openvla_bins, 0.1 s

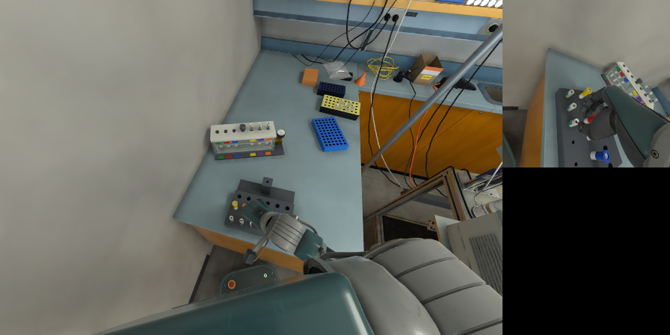R 2 186 636, -2 47 88, -65 -67 35, 16, tips 15 31 124, 23 62 126, 6 62 125, -10 40 66, -21 39 60. Base. Head -13 58. Camera 737, 0 -53 -85

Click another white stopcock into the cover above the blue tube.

128 129 130 128 128 128 44 128 128 128 128 128 128 128 129 128 128 128 128 128 128 128 128 128 128 128 128
